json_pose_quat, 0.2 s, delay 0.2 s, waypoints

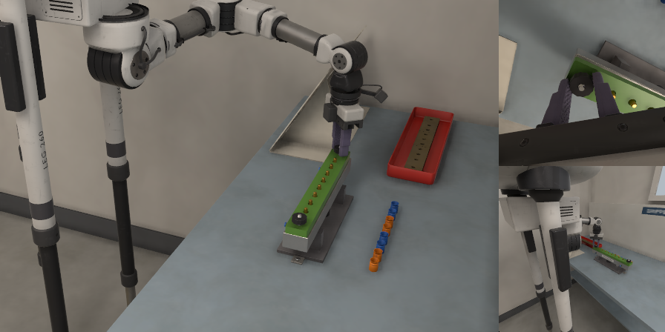R 679 239 117, 1 1 -100, 61 -79 0, 29. Base. Camera 921 -1127 797, -29 83 -47, 94 34 3
{"arm": {"position": [0.679, 0.239, 0.117], "rotation": [0.003, -0.947, -0.320, -0.005], "gripper": 0.029}, "base": [0.000, 0.000, 0.000]}

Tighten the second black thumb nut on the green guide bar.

{"arm": {"position": [0.680, 0.239, 0.116], "rotation": [0.002, -0.968, -0.250, -0.003], "gripper": 0.000}}
